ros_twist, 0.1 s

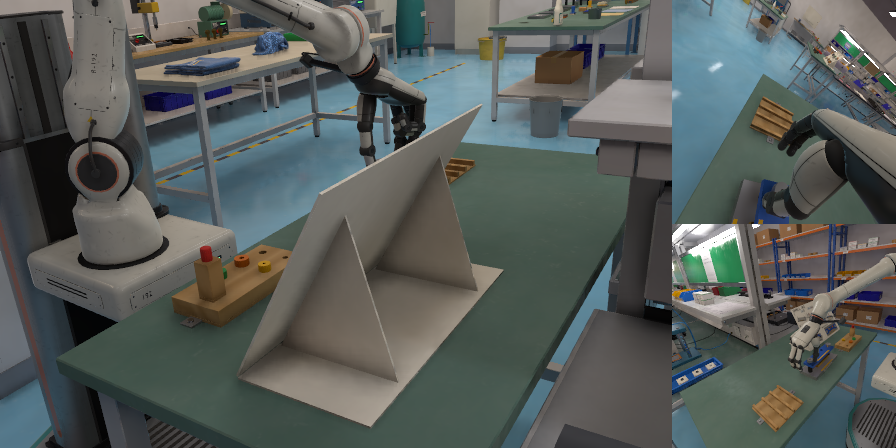R 401 432 101, 1 1 -100, 17 99 1, 77, tips 21 13 177, 34 112 178, 9 112 178, -14 57 94, -31 56 84. Base. Camera 1080 -645 465, -57 73 -37, 81 59 -7

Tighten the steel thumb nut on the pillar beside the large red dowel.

twist: {linear: {x: 0.027, y: 0.062, z: -0.007}, angular: {x: 0.00, y: 0.00, z: 0.00}}
gripper: {position: 0.061}
thumb: {thumb_x: 0.000, thumb_y: 0.009, thumb_z: 0.001}
index: {index_x: 0.000, index_y: 0.000, index_z: 0.000}
middle: {middle_x: 0.000, middle_y: 0.000, middle_z: 0.000}
ring: {ring_x: 0.000, ring_y: 0.000, ring_z: 0.000}
little: {little_x: 0.000, little_y: 0.000, little_z: 0.000}
cmd_vel: {linear: {x: 0.000, y: 0.000}, angular: {z: 0.00}}
